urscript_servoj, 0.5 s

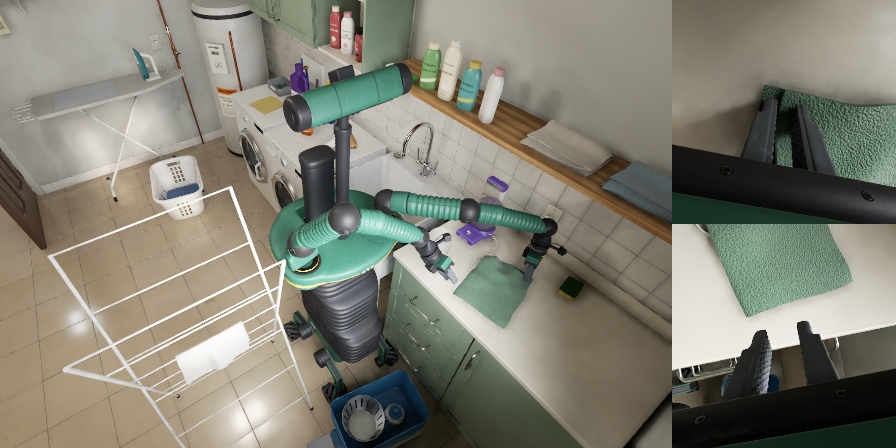R joints -10 34 51 110 -72 25 13, 421 232 1035, 38 44 -81, 91 0 42, 28. L joints 34 76 -35 36 45 73 -42, 542 603 899, 15 -8 -99, 26 -96 12, 16. Torso joints 668. Base. Camera 874 -567 2173, -59 38 -72, 55 84 -1
servoj([-0.1791, 0.5863, 0.8842, 1.9117, -1.2531, 0.4429, 0.2205]) # right
rq_move(191) # right
servoj([0.5924, 1.3285, -0.6082, 0.6218, 0.7918, 1.2763, -0.7252]) # left
rq_move(218) # left
set_torso([0.668])
set_base([0.000, 0.000, 0.0000])

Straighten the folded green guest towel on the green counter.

servoj([-0.1762, 0.5821, 0.8849, 1.9163, -1.2534, 0.4397, 0.2222]) # right
servoj([0.4899, 1.1378, -0.6276, 0.9250, 0.7781, 1.1422, -0.7834]) # left
rq_move(211) # left
set_base([0.000, 0.000, 0.0001])
